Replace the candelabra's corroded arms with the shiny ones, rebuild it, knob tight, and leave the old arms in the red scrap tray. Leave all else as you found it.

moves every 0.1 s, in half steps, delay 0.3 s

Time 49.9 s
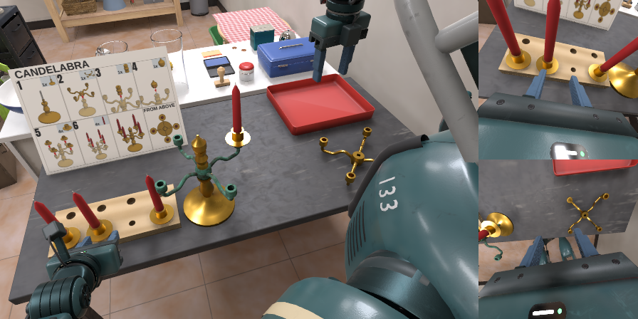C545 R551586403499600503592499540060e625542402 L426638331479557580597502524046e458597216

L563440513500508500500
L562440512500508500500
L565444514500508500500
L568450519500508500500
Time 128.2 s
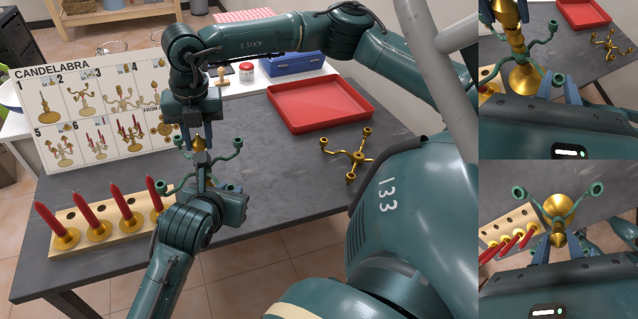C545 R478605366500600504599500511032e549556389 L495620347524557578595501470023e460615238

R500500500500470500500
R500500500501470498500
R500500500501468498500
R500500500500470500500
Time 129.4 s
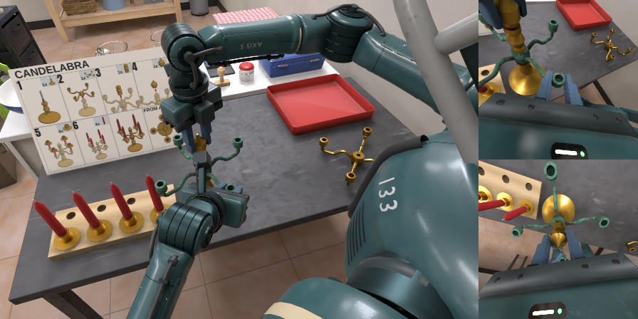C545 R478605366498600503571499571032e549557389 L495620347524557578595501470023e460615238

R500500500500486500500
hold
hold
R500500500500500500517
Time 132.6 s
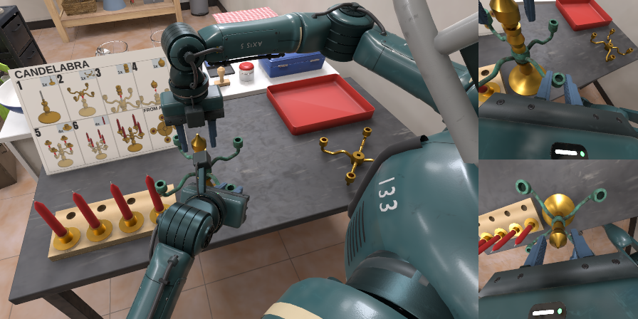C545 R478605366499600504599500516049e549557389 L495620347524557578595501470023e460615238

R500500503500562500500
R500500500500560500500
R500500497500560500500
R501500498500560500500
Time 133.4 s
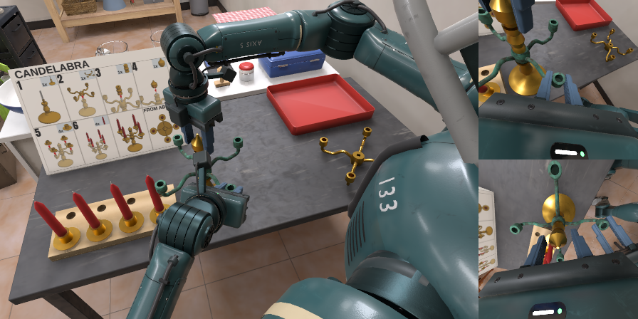C545 R479605365502600503571501430049e549555389 L495620347524557578595501470023e460615238

R499500502500562500500
R500500503500562500500
R500500500500560500500
R501500498500560500500
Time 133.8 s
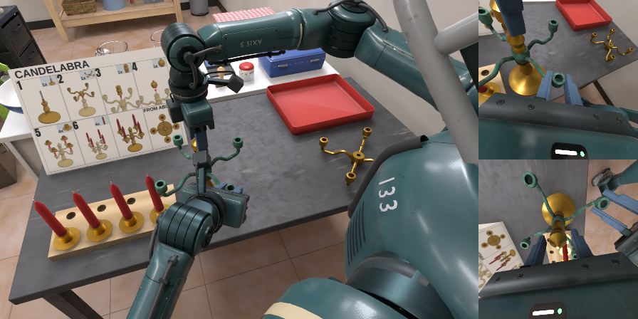C545 R478605365502600501533501405049e549554389 L495620347524557578595501470023e460615238

R501500498499560502500
R502500501499560502500
R500500503500560500500
R500500500500552500500
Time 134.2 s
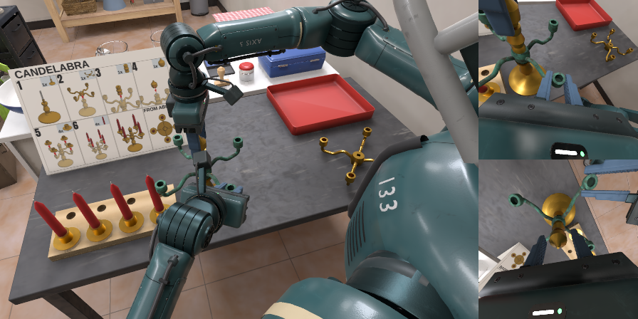C545 R478605364502600500486500401049e549553388 L495620347524557578595501470023e460615238

R498500499500528500500
hold
hold
hold
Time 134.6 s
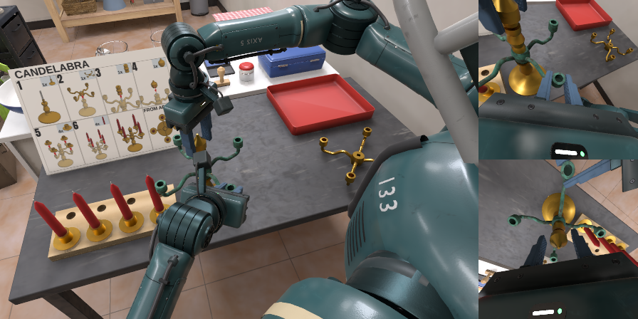C545 R478605364502600499449500414049e549553388 L495620347524557578595501470023e460615238

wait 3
R501500498500500500495
hold
R500500500500500500495
hold
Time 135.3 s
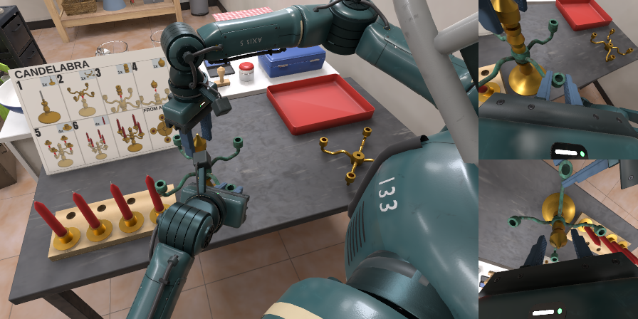C545 R478605364502600499448500415049e549553388 L495620347524557578595501470023e460615238

R500500500500500500495
hold
R500500500500500500495
hold
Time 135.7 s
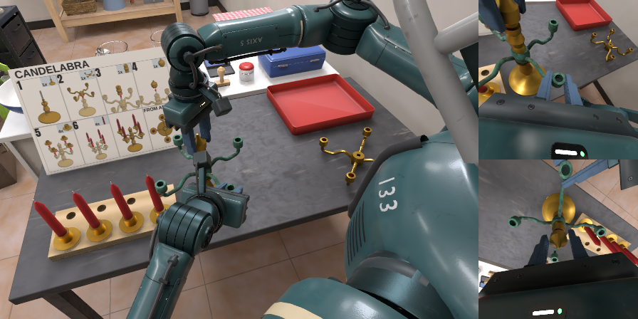C545 R478605364502600499448500415035e549553388 L495620347524557578595501470023e460615238

hold
hold
R499500502500500500495
hold
hold
R500500500
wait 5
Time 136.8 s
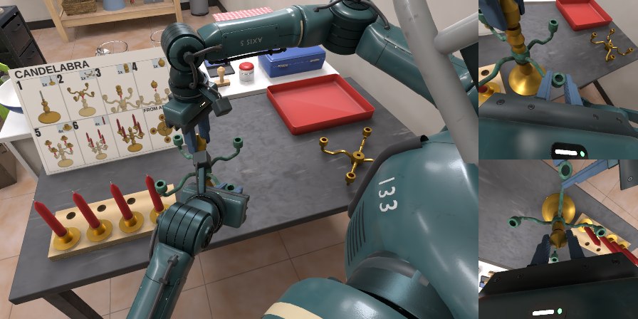C545 R478605364502600499448500415032e549553388 L495620347524557578595501470023e460615238

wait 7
R500500500500488500500
R500500500500458500500
R500500500500434500500
R500500500500424500500
R499500502501424498500
R499500502501424498500
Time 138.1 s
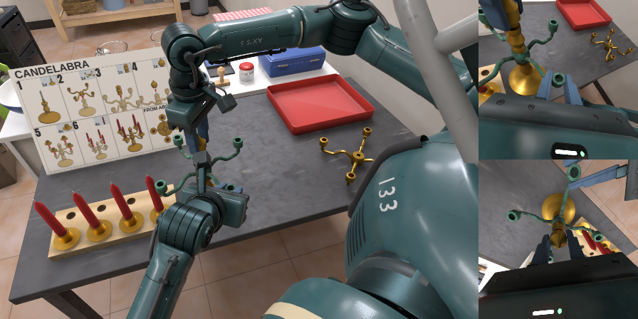C545 R478605364502600499467500406032e549553388 L495620347524557578595501470023e460615238

R499500502502424501500
R499500502502424501500
R499500502500424500500
R500500500501424498500
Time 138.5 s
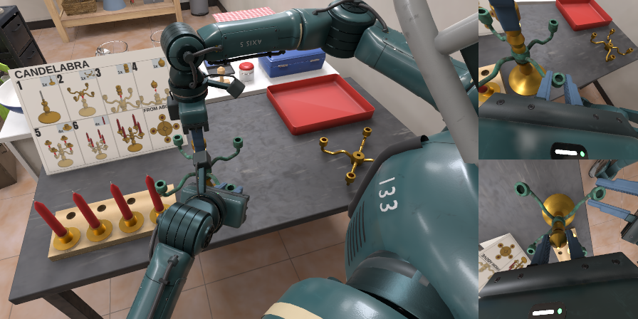C545 R479605365503600501524500403032e549554389 L495620347524557578595501470023e460615238

R500500500503424500500
R500500500500424500500
R500500500500424500500
R500500500500424500500
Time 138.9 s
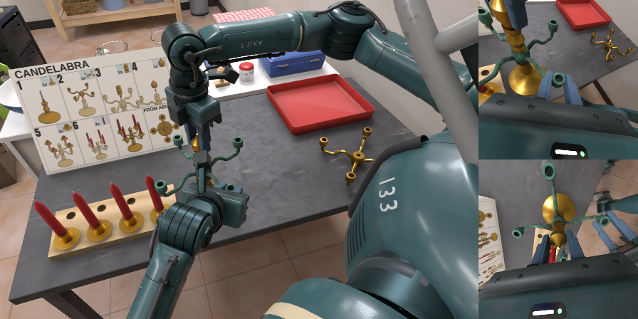C545 R479605365502600503574501432032e549556389 L495620347524557578595501470023e460615238

R500500500501424498500
R500500500501424498500
R500500500500424500500
R500500500500424500500
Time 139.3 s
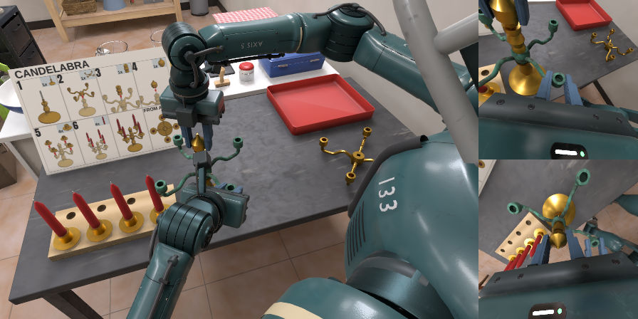C545 R478605366500600503599501484032e549557389 L495620347524557578595501470023e460615238

R500500500501424498500
R500500500501424498500
R500500500501422498500
R500500500501424498500
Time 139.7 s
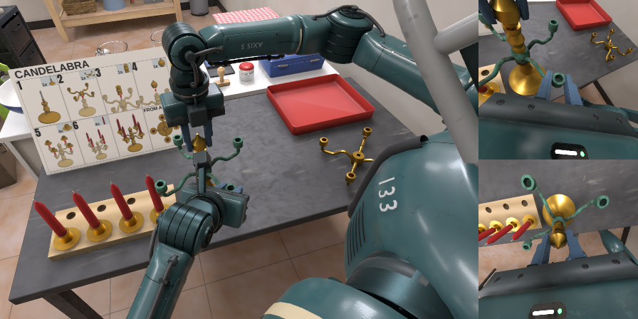C545 R478605366498600503594501534032e549558389 L495620347524557578595501470023e460615238

R500500500501424498500
R500500500501424498500
R500500500501436498500
R500500500501466498500
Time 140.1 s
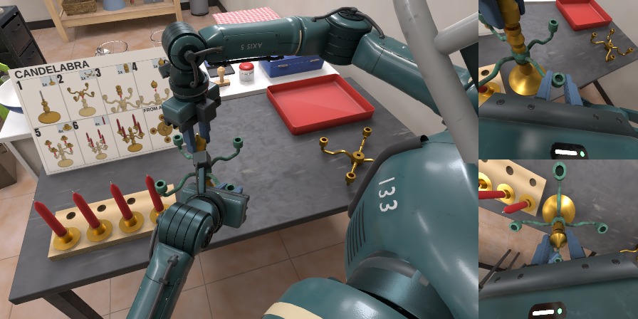C545 R477605366497600502554500584032e549559389 L495620347524557578595501470023e460615238

hold
hold
R500500500500500500500
hold
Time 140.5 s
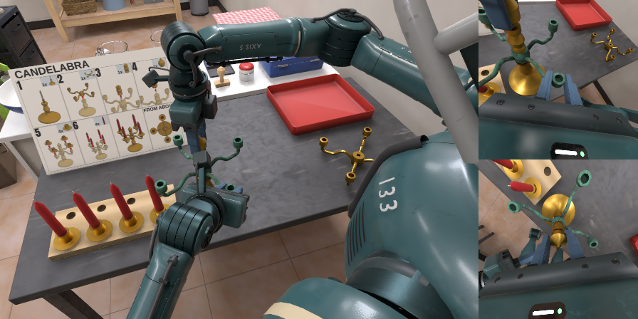C545 R477605366497600501520500598032e548559389 L495620347524557578595501470023e460615238

R500498500
hold
hold
R500496500
R500500500
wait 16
R500500500500500500517
hold
hold
hold
hold
hold
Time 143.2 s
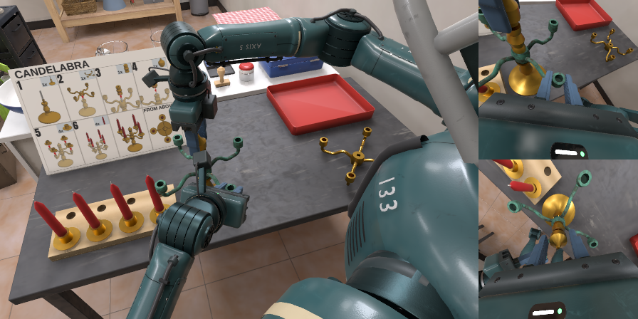C545 R477605366497600501520500598041e548559389 L495620347524557578595501470023e460615238

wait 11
R500500500500512500500
R500500500500536500500
R500500500500554500500
R500500500500560500500
R500500500499560502500
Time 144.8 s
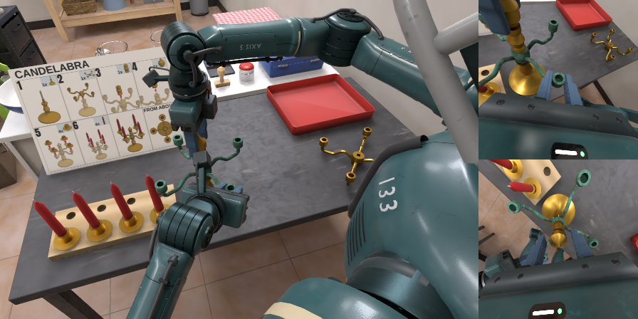C545 R477605366497600501524500597049e548559389 L495620347524557578595501470023e460615238

R500500500499560502500
R500500500500560500500
R501500498500562500500
R501500498500562500500
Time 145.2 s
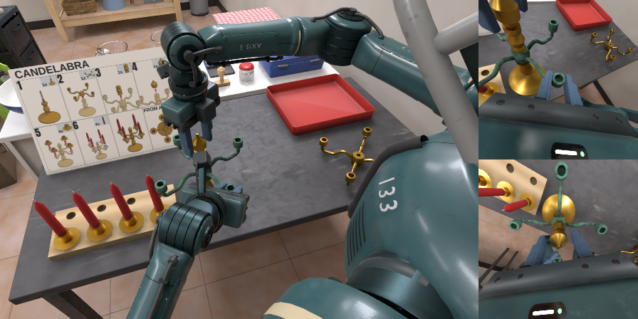C545 R477605366497600502558500582049e549559389 L495620347524557578595501470023e460615238

R502500501500560500500
R499500502499560502500
R499500502499560502500
R500500500500560500500
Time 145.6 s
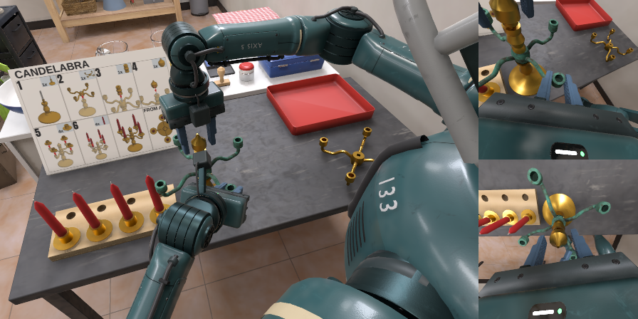C545 R478605366498600503591500541049e549558389 L495620347524557578595501470023e460615238

R500500500500560500500
R500500500500560500500
R499500502500562500500
R500500500499562502500
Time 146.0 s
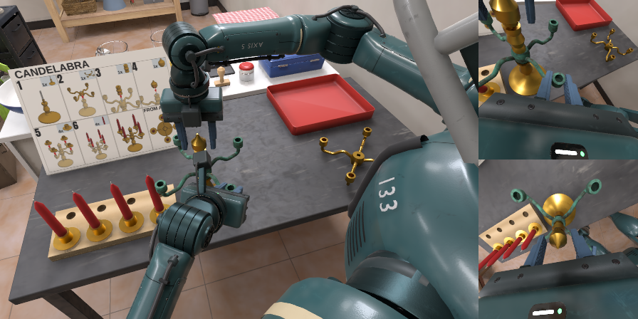C545 R478605366499600503600501502049e549558389 L495620347524557578595501470023e460615238

R500500500499560502500
R500500500500560500500
R500500500500560500500
R500500500500560500500
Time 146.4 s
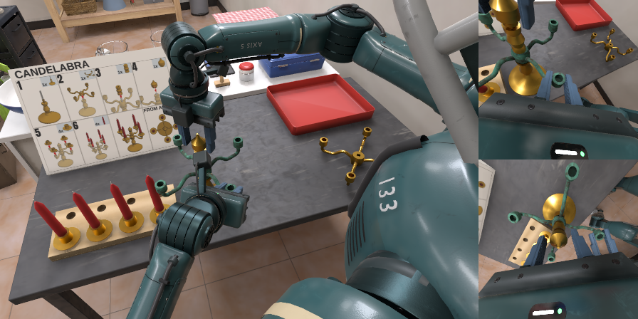C545 R478605365500600503588501452049e549557389 L495620347524557579595501470023e460615238

R500500500500560500500
R500500500500560500500
R500500500499562502500
R500500500499562502500
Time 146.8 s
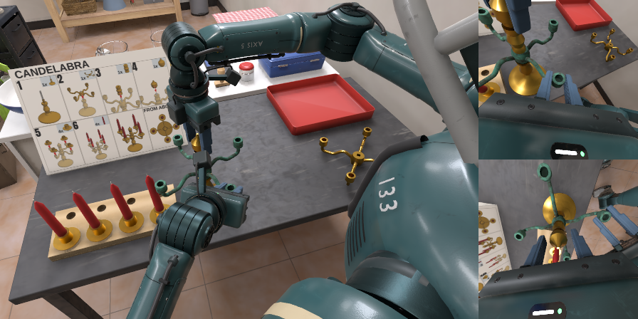C545 R478605365501600503557501418049e549556389 L495620347524557578595501470023e460615238

R500500500500560500500 L500500500
R500500500500560500500
R500500500500548500500
R500500500500524500500
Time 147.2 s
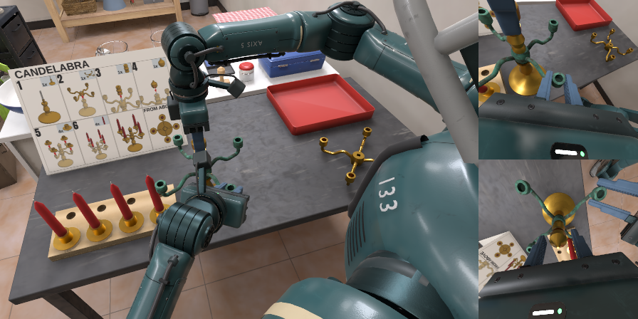C545 R478605365502600501519501402049e549556389 L495620347524557578595501470023e460615238

hold
hold
hold
R500500500500500500500
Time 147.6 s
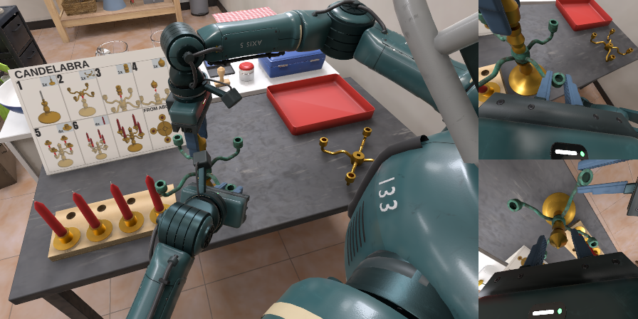C545 R478605364502600501480501402049e549555389 L495620347524557578595501470023e460615238

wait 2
R500500500500500500495
hold
R500500500500500500495
hold
R500500500500500500495
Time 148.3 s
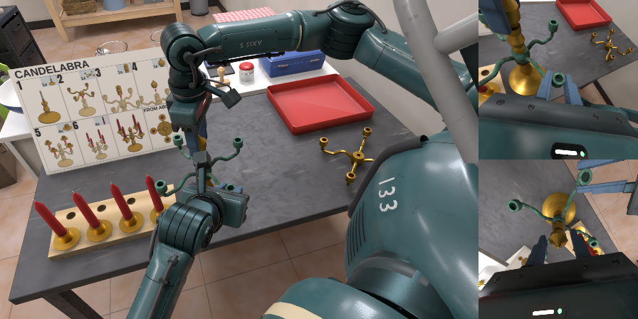C545 R478605364502600501480501402045e549555389 L495620347524557578595501470023e460615238

hold
R500500500500500500495
hold
R500500500500500500495
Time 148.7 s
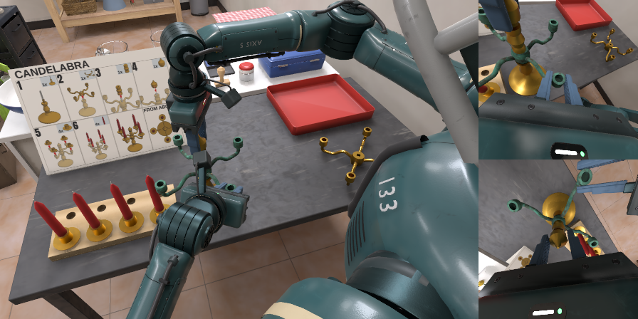C545 R478605364502600501480501402035e549555389 L495620347524557578595501470023e460615238

hold
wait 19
R500500500500484500500
R500500500500454500500
R500500500500430500500
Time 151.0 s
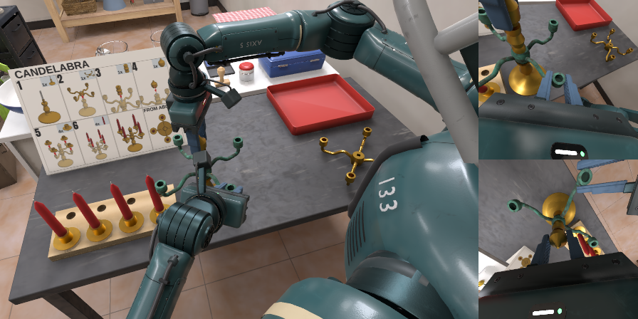C545 R478605364502600501480501402032e549555389 L495620347524557578595501470023e460615238

R500500500501422498500
R500500500501422498500
R500500500500422500500
R500500500500422500500
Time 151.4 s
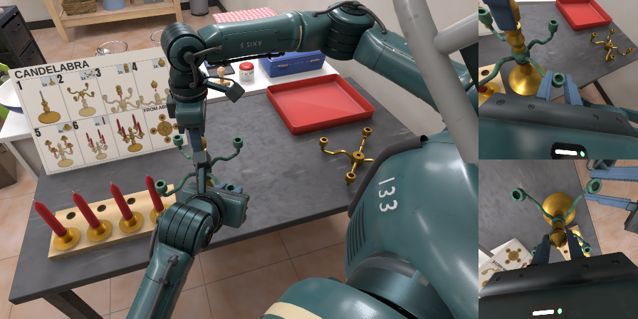C545 R478605364502600501511501401032e549556389 L495620347524557578595501470023e460615238

R500500500500422500500
R500500500500422500500
R502500501501422498500
R502500501501422498500
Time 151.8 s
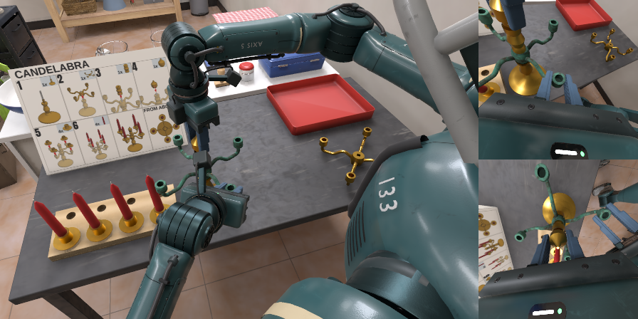C545 R478605365501600502565501424032e549557389 L495620347524557578595501470023e460615238

R500500500500422500500
R500500500500422500500
R500500500501420498500
R500500500501420498500
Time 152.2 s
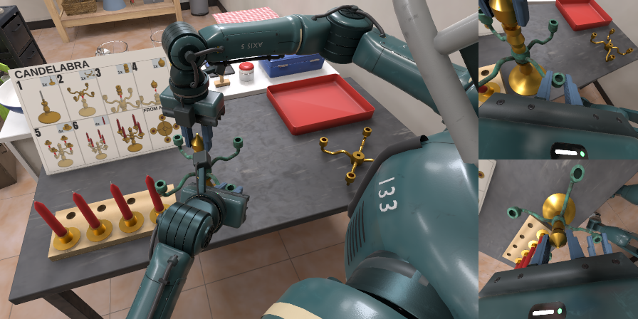C545 R478605366500600503596501473032e549558389 L495620347524557578595501470023e460615238

R501500498500422500500
R501500498500422500500
R500500500500422500500
R500500500501422498500
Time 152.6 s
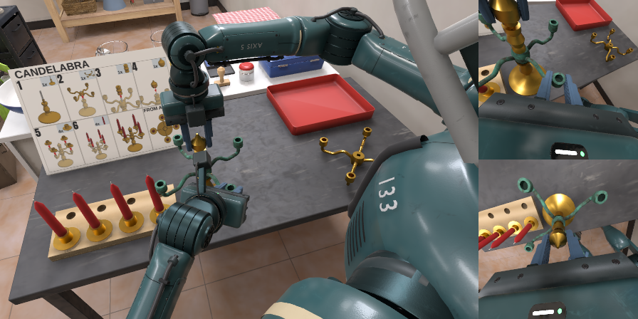C545 R478605366499600503595500533032e549559389 L495620347524557578595501470023e460615238

R502500501501422498500
R500500500500422500500
R500500500500438500500
R502500501500468500500
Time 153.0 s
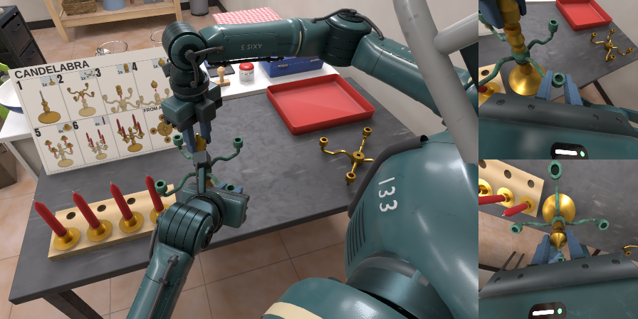C545 R478605366497600502566501575032e549560389 L495620347524557578595501470023e460615238

hold
R500500500
hold
R500500500500500500500
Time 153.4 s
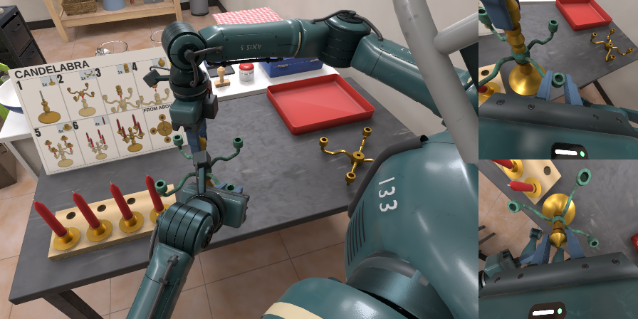C545 R477605366497600500520500598032e549560390 L495620347524557578595501470023e460615238

R500498500
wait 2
R500496500
hold
R500496500
hold
R500496500
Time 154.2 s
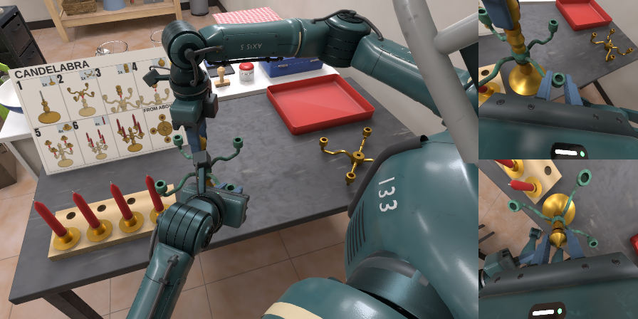C545 R477604366497600500520500598032e549560390 L495620347524557578595501470023e460615238

hold
hold
R500498500
hold
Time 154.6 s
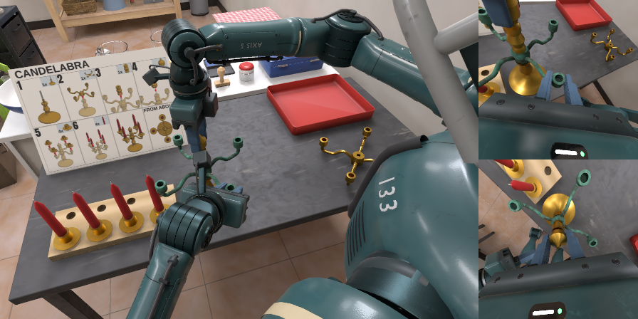C545 R477604366497600500520500598032e549560389 L495620347524557578595501470023e460615238

R500498500
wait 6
R500500500
R500502500
R500504500
R500504500
hold
R500502500
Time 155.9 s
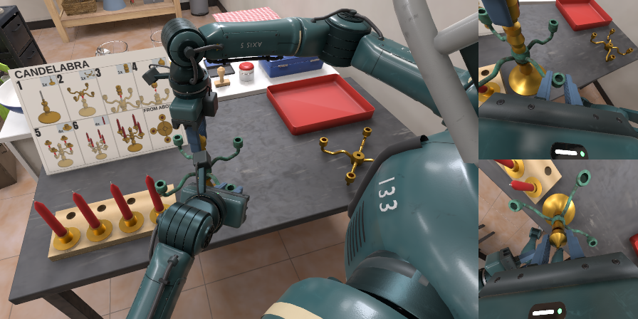C545 R477604366497600500520500598032e549560389 L495620347524557578595501470023e460615238

hold
hold
hold
R500500500500500500517
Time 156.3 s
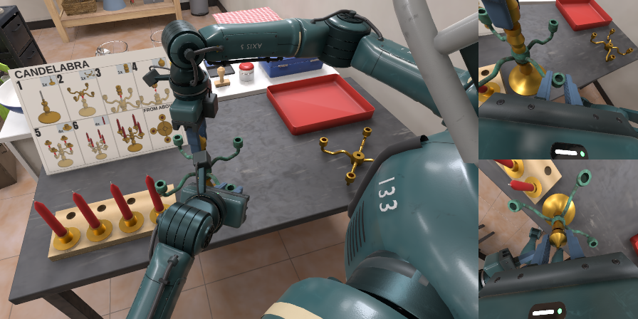C545 R477604366497600500520500598032e549560390 L495620347524557578595501470023e460615238

hold
hold
hold
hold
hold
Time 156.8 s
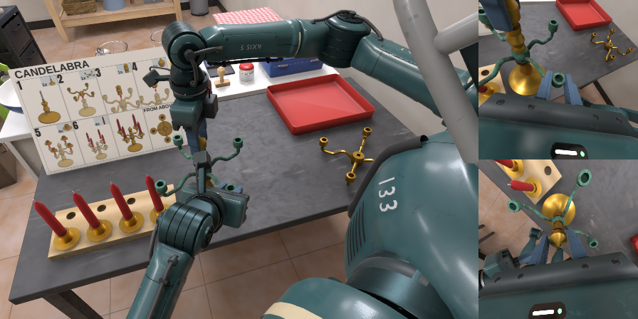C545 R477605366497600500520500598042e549560390 L495620347524557578595501470023e460615238

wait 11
R500500500500512500500
R500500500500536500500
R500500500500554500500
R500500500500560500500
R498500499499560502500
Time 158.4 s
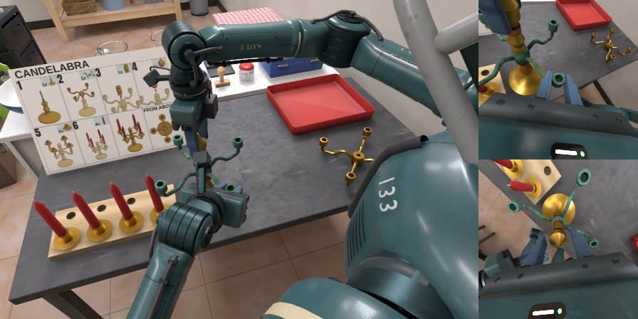C545 R477605366497600500523500597049e549560390 L495620347524557578595501470023e460615238

R498500499499560502500
R499500502500562500500
R499500502500562500500
R500500500499560502500
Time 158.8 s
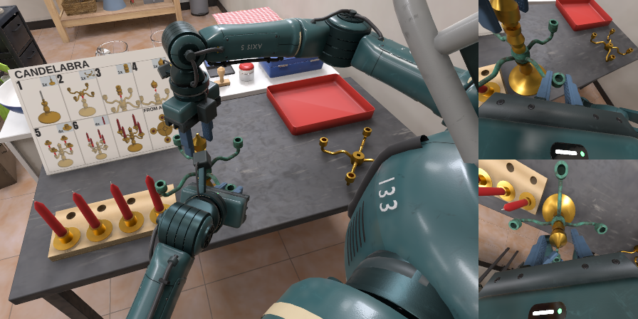C545 R477605366497600502562501578049e549560390 L495620347524557578595501470023e460615238

R500500500499560502500
R500498500500560500500
R500500500500560500500
R500500500500560500500
